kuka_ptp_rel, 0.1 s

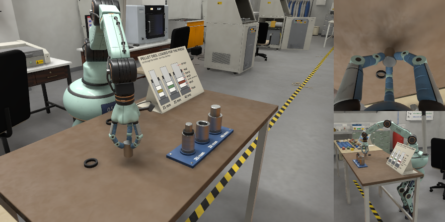R joints 31 47 69 5 58 22, 522 -325 69, 0 0 -100, 57 -82 0, 25, tips 0 -20 144, 18 10 145, -18 10 145. Torso joints 282. Base. Camera 1091 -843 511, -56 73 -39, 79 61 0

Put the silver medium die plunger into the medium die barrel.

PTP_REL {A1 -1.66, A2 -0.71, A3 -0.50, A4 -0.27, A5 1.11, A6 1.86}
GRIP(10.2)
